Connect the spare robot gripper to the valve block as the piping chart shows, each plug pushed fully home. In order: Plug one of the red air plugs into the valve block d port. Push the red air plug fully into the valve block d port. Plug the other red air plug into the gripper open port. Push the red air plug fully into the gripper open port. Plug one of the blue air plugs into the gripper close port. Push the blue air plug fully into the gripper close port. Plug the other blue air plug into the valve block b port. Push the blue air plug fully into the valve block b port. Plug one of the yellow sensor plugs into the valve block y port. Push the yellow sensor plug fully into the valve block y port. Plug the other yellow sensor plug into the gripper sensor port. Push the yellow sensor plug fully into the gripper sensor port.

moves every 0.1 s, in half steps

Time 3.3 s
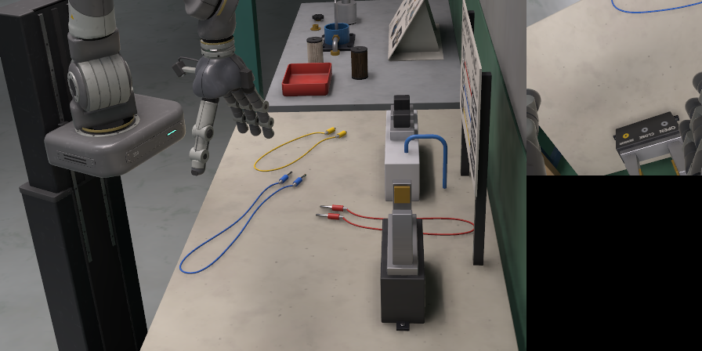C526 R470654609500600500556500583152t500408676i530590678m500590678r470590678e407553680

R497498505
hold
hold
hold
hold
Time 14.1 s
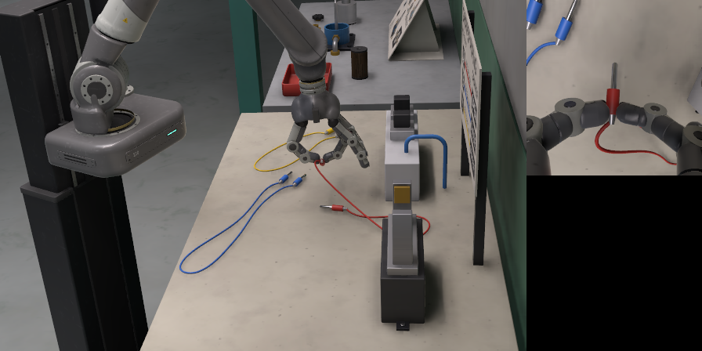C526 R517711703509599494599491492006t500483659i530597675m500512661r470597675e448567701

R505498530486536479500i500498501m500472479r500498501
R507500529488536480500
R507502526488536480500e489504564
R508502527489536478500e490508558
R510502528490534477500e491512561
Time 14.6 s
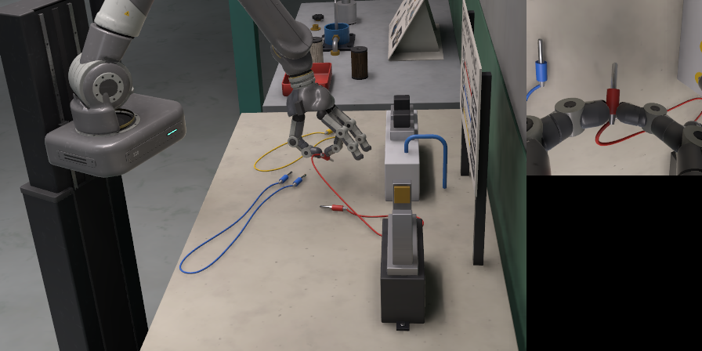C526 R519711710523595479587470461006t500483659i530595676m500512661r470595676e444567718

R510504528490534477500e492516566
R513504527490536477500e491522572
R515506528492536473500e487530586
R516506529493536471500e483536597
R519506533492538469500e481548605
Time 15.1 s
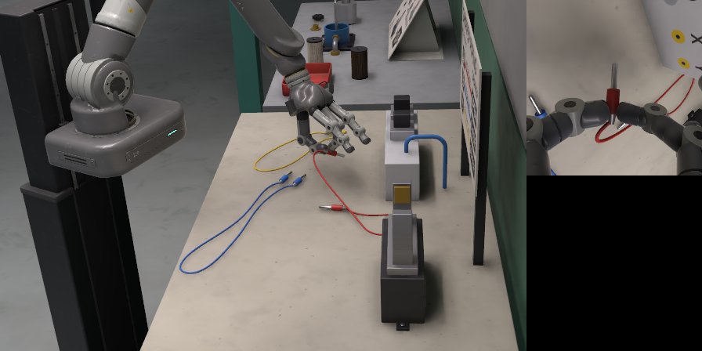C526 R523712718535586463560449438006t500483659i530595676m500512661r470595676e440573738

R526508536491546461500
R533512540492550455500
R541518537494548452500
R547522527495542454500
R546526511496532464500
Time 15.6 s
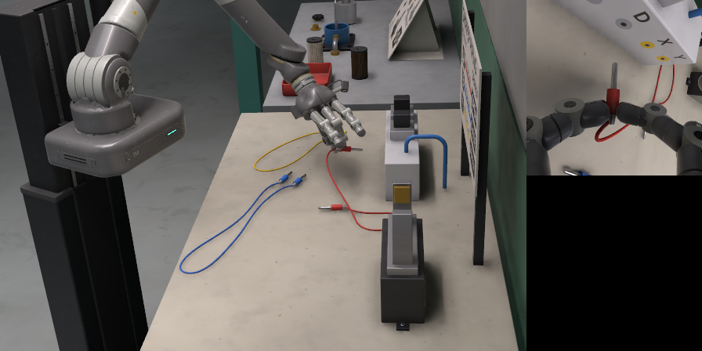C526 R533715727544568441505433426006t500483659i530595676m500512661r470595676e435596767

R542524497498520474500
R536520487
R524514485500502496500
R513508489t500516489i500498500m500474482r500499501
R505504494t500513492i500496502m500479486r500496502
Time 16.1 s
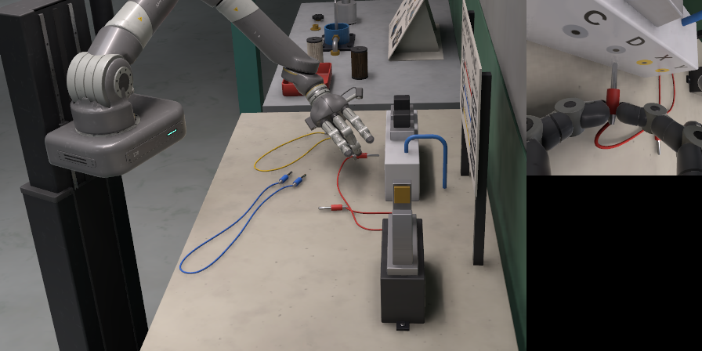C526 R541720725546562436489433427006t500483659i530594676m500512661r470595676e439607772

Rt500510494i500495502m500484490r500495502
R500500500t500509495i500498501m500485491r500498501
Ri500501499r500501499
Rr500502499
hold
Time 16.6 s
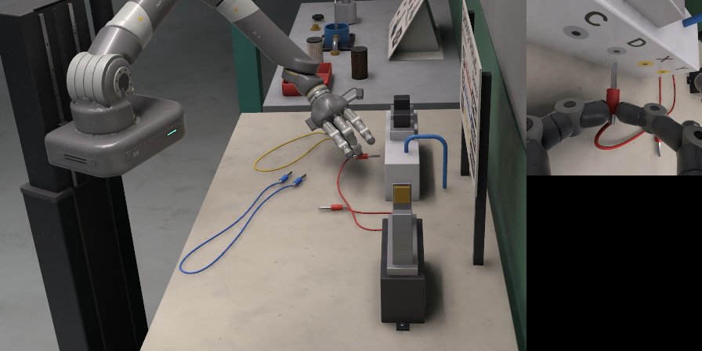C526 R541720725546562437489433427006t500483659i530592677m500512661r470592677e440608772

R503496499
R508494497i500502500r500502499
R511496497
R513500498
R514500496
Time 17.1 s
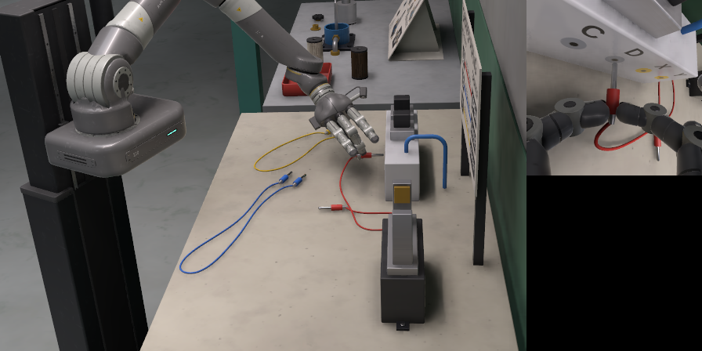C526 R544720724546562437489433427006t500483659i530595677m500512661r470594676e441608772

R516500495
R518500496
R520500497
R517500498
R515498497
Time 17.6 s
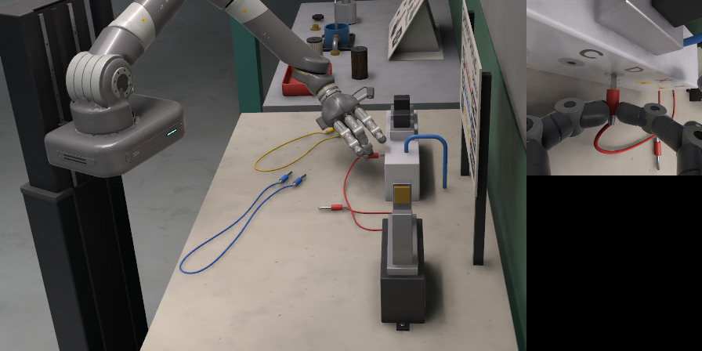C526 R548720724546562437489433427006t500483659i530595677m500512661r470594676e444609770

R513498498t500511494i500500499m500482489
Rt500513492m500479487
Rt500515491m500477485
Rt500516489m500474482
Rt500511493m500482489
R500498500t500503499m500495498
R498500499t500499500m500501500
R496500500t500497500m500503500
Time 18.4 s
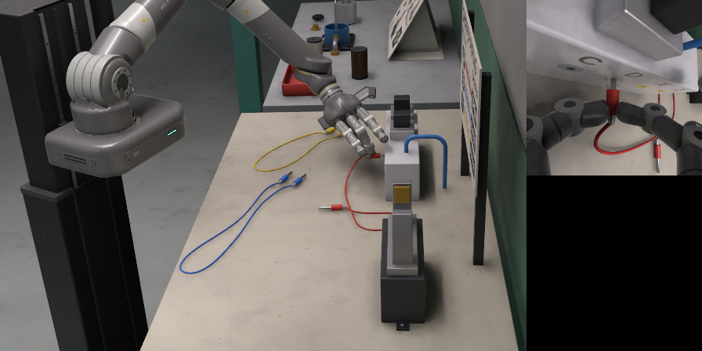C526 R549720723546562437489433427006t500483659i530594676m500512661r470594676e445609770

R493500501501500503500t500496500m500504500
R486502502500502504500t500496500m500504500
R484506501502504505500t500499499i500513493m500504499r500514493
R488508498502506505500t500501499i500517491m500502499r500520489
R495508493500506504500t500507499i500528482m500494499r500527482
